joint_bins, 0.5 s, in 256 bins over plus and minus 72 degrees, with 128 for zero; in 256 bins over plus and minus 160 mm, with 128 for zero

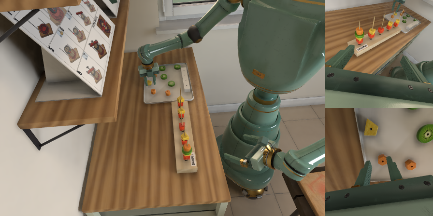R joints 16 34 5 71 67 -110 138, 402 -500 830, -1 0 -100, -89 46 1, 36. L joints 32 33 -28 76 128 -89 -55, 486 162 972, 5 -89 -45, -100 -5 0, 110. Torso joints 430. Camera 986 400 1719, -41 -56 -72, -77 64 -6

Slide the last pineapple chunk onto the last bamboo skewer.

126 130 140 117 122 136 153 83 128 128 128 128 128 128 128 255 128
